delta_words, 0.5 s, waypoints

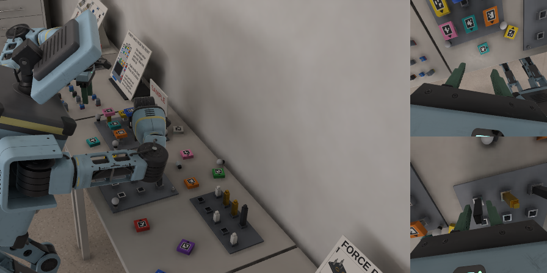R -166 1050 1461, 0 100 0, 47 0 -88, 34. L -407 906 1627, 0 100 0, -3 0 -100, 58. Base. Camera 1114, 3 55 84, 100 -6 0

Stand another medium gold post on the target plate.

R up 14 B500500500
